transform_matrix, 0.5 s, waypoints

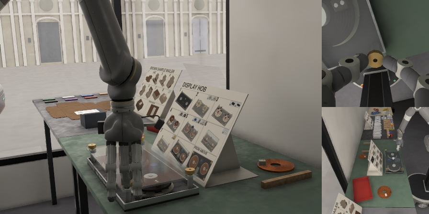R 463 -104 936, 0 0 -100, -26 -97 0, 20, tips 0 -22 175, 30 95 176, 0 20 178, -30 95 176. Base. Camera 301 -994 1292, 28 94 -19, 96 -29 -4
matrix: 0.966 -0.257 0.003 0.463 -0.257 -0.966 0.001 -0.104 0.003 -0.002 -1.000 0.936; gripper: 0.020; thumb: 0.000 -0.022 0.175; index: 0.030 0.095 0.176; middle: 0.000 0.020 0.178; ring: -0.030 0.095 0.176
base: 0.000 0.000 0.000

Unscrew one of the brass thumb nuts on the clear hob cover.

matrix: 0.661 0.750 0.005 0.463 0.750 -0.661 0.000 -0.104 0.003 0.004 -1.000 0.936; gripper: 0.005; thumb: 0.000 -0.013 0.172; middle: 0.000 0.005 0.172
